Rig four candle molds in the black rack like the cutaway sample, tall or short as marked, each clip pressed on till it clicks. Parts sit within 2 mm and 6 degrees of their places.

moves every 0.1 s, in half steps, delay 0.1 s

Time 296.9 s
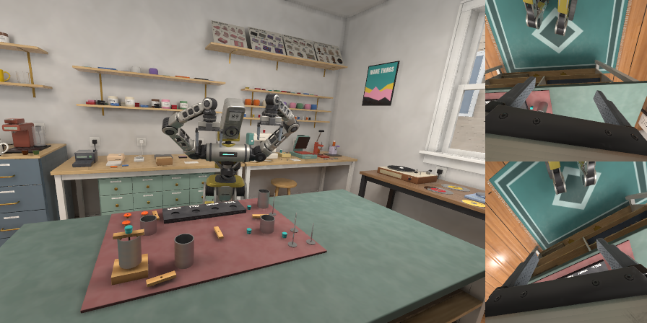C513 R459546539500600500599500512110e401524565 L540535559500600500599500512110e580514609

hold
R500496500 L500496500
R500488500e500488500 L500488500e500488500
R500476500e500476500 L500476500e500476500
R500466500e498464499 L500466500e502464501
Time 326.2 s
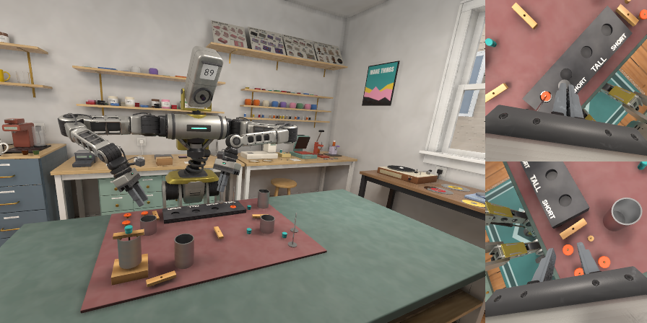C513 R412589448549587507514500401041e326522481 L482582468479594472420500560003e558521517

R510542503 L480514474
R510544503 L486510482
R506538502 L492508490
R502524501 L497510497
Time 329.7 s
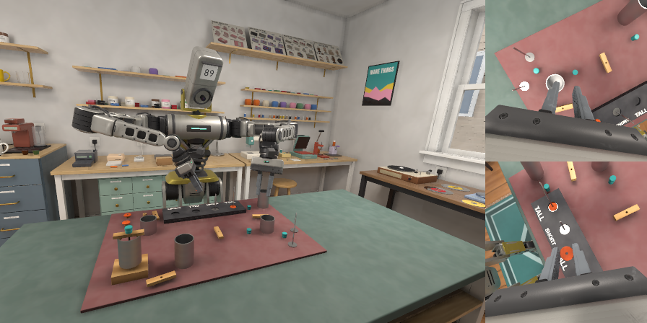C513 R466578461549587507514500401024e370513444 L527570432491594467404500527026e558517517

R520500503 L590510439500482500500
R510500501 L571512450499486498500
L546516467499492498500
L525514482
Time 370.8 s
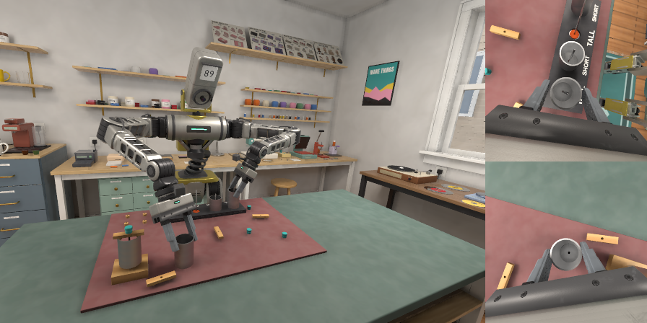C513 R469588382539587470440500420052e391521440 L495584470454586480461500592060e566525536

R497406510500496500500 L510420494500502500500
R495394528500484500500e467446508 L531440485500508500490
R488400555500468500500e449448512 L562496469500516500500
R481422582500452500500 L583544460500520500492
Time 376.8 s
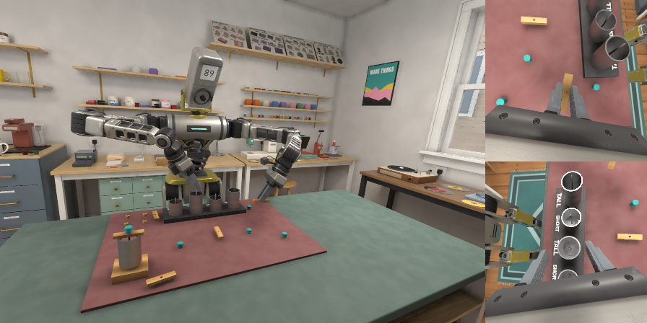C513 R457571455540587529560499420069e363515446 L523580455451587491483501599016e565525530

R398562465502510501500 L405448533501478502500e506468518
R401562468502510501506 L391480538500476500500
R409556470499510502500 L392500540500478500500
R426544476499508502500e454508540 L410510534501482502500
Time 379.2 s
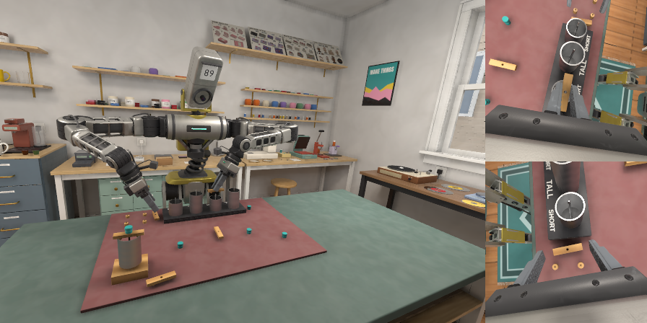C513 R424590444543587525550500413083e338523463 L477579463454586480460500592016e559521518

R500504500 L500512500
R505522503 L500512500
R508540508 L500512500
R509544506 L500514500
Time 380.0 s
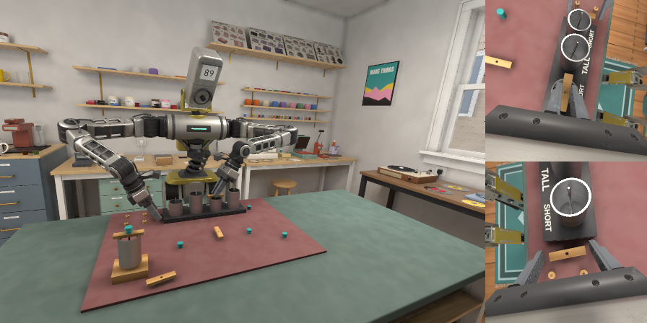C513 R425600445543587525550500413083e341526461 L477584463454586480460500592016e558523518

L500502500
R500500500500500500478
hold
hold
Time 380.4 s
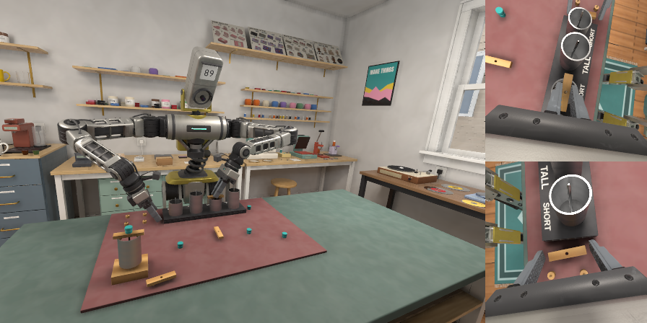C513 R425600445543587525550500413067e341526461 L477585463454586480460500592016e558524518

hold
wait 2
L500500500500500500514
L500500500500500500508
hold
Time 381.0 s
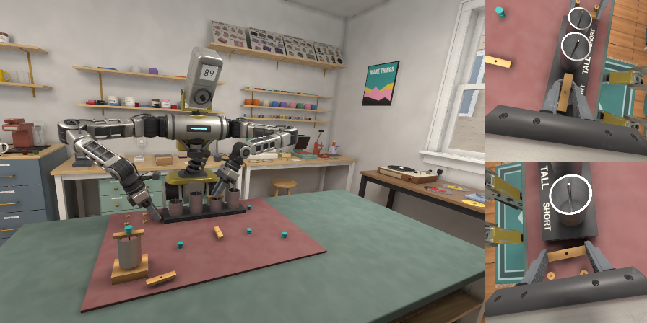C513 R425600445543587525550500413067e341526461 L477585463454586480460500592023e558524518

hold
R500488500 L500488500
R500470500 L500468500
R502442501 L517456490500498500504
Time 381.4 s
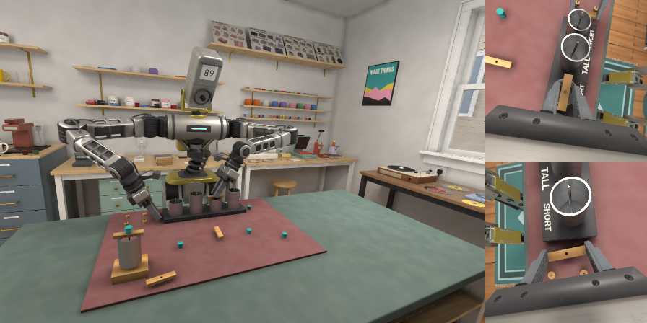C513 R425597445543587525550500413067e340526461 L477582463454586480460500592024e559523518

R506412502500502500500e487472509 L549456471500494500500
R519396507502512501500e491470512 L580474455500492500500
R538394514502524501500e497470503 L598502443500490500500
R558414523502538501500 L603522440502488501500
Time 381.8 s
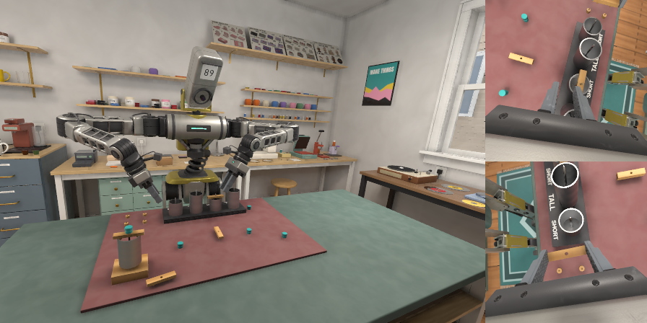C513 R428580446545587522544500410067e338521463 L489576456455586478456500590028e561520522

R575442528500552500500 L598526443500488500500
R583468532500558500500 L593524446500490500500
R582484534501558498500 L588522449501490498506
R578494533501558498500 L583522451501490498504
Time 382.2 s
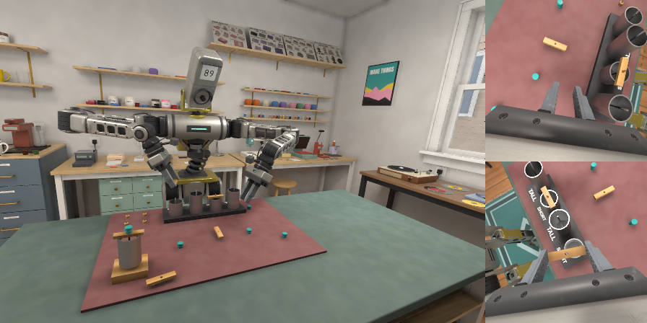C513 R444569452549587504509500400067e343516458 L510581444456586475449499586028e562524524

R576500532500558500500 L583522451498490499500
R578500533500560500500e615498439 L587522450498490499500
R583500532501562498500e641518442 L590522449501490498500e483508469
R588500535501568498500 L590522447501490498500
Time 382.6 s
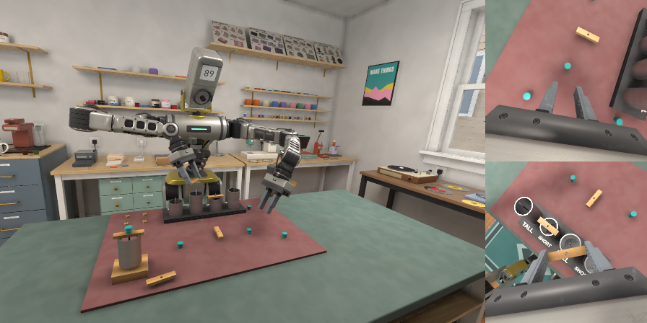C513 R462569460545587481462499408067e371514443 L530586432459587472443499582032e559528519

R593498539501572498500 L583520449498492499500
R596500544501572498500 L563518465498494499506
R594502545501570498500 L539510477500494500500
R587508546501562498500 L520504487
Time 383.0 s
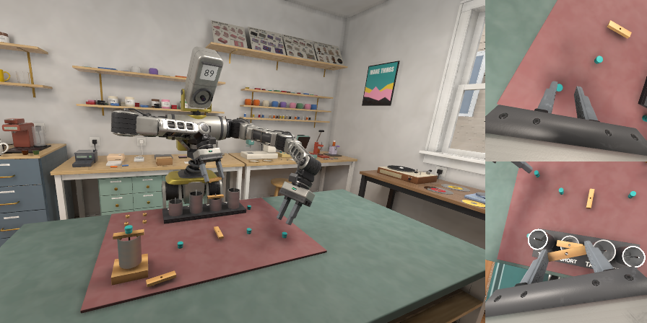C513 R480569467533587463425500434067e402514441 L543590425460586470439500579038e554531512

R574512540500548500500 L512504493501498498497
R551512528500528500500 L505502497
R529512516500514500500
R515508506
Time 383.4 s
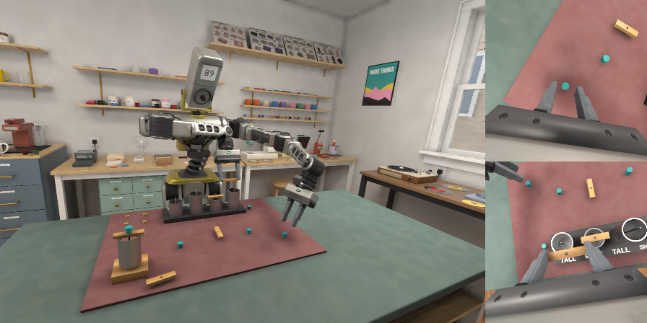C513 R494571475519587454408500460067e431516451 L545590423461587469438500579035e552531510

R509506504
hold
hold
hold
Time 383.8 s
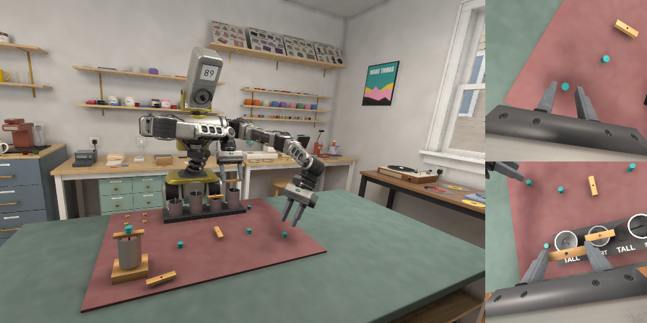C513 R495572475519587454408500461067e432517452 L546590423461587469438500579035e552531510

R506506483
R512510468
R512510470501500498500
R507506481 L498502499
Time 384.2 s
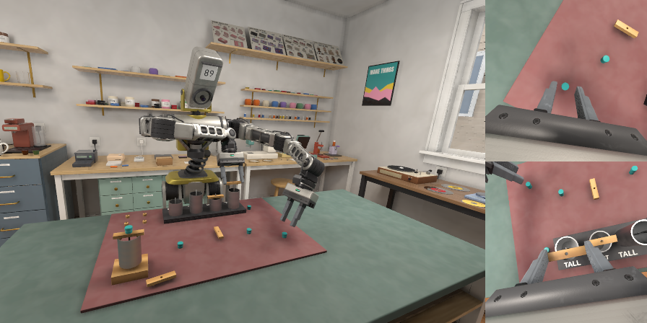C513 R497573471519587454408500461067e431517451 L546590423461587469438500579035e552531510

R504508491 L495514497
R501510496 L491528494
R500512500 L489538493
R500514500 L491538494498500499500
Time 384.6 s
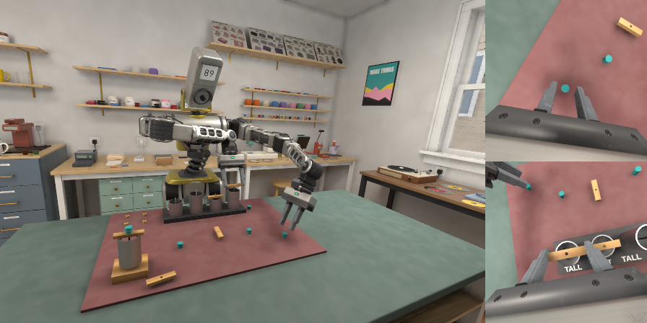C513 R498575469520587454408500461067e430518450 L544594422461587469438500579035e551533509

R500514500 L495532497
R502514501 L499520498
R500512500 L500512500
R500510500 L500508500
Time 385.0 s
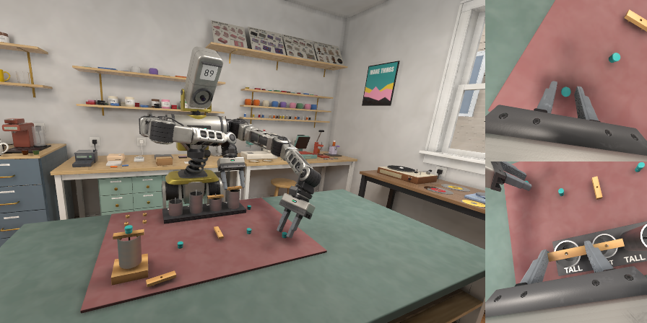C513 R498578470520587454408500461067e430520450 L543600422461587469438501579035e549536507

R500506500 L500504500
hold
hold
L502500501500500500466
hold
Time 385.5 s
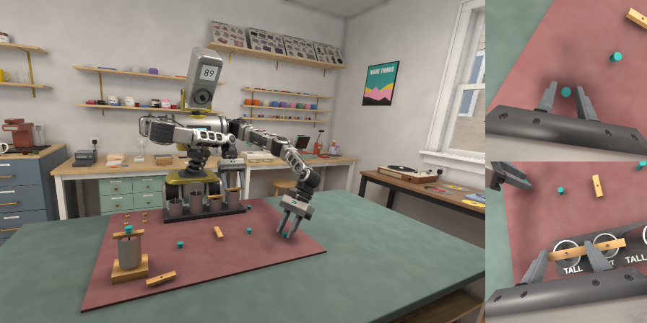C513 R498579470520587454408500461067e431521451 L543601422461587469438500579035e548537507

L500500500
hold
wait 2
R500500500500500500514
R500500500500500500506
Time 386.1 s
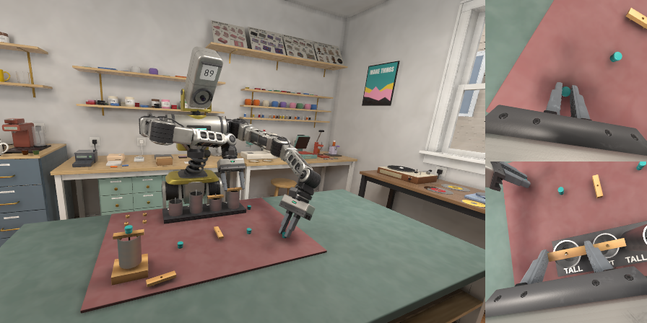C513 R498579470520587454408500461067e431521451 L543601422461587469438500579016e548537507

hold
hold
hold
hold
R500488500 L500488500
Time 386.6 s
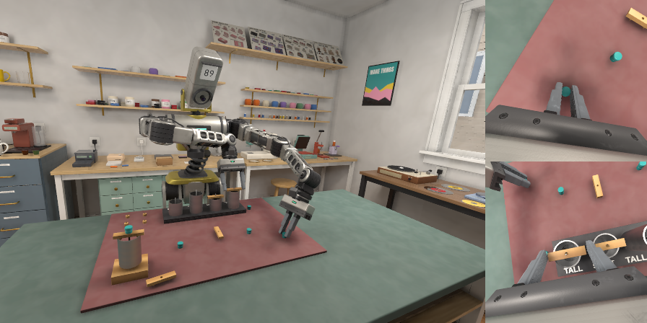C513 R498579470520587454408500461073e431521451 L543601422461587469438500579016e548537507

R500466500e501474502 L500468500
R494456482500502500492 L499438504
R487466447 L494408509
R481492414500500500490 L482394522501504502500
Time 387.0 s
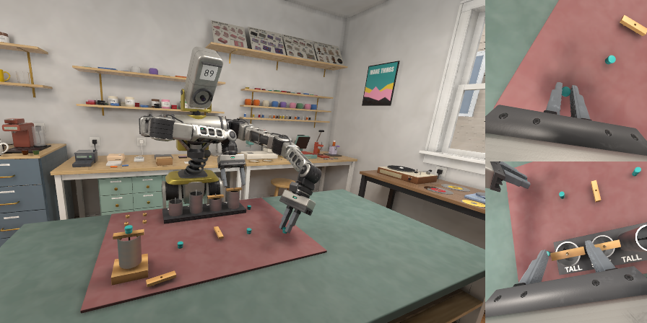C513 R497573468520587454408500461065e429517450 L543594422461587469438501579016e551533509

R478524395 L462400542501508502500
R476546388500502500490 L446422564500510500500
R476552386 L433452582500512500500e543468571
R476550388500500500491 L424476592501514502500e535476571
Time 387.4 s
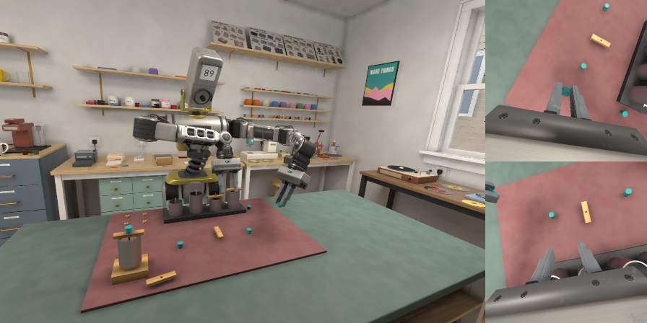C513 R493577448519587454408500462045e417519444 L536574430460587470442501581016e559523519

R476548394 L419492597501516502500e529490563
R481540414498500499497 L416500598502516501500e522498557
R487526441498502499500 L418502599502514501500e517496552
R493516465 L421502595502514501500
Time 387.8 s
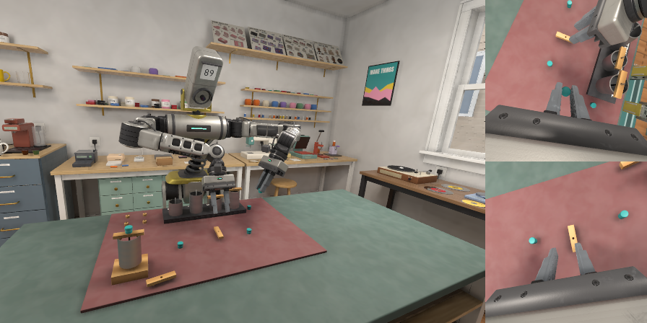C513 R488587426519587454408500462033e408523442 L520570450457587475450501587016e565520533

R497508481 L425502588501514502500
R498504491 L440502571501512502500
L458502549499508502500
R500500500500500500503 L476500529500506500500
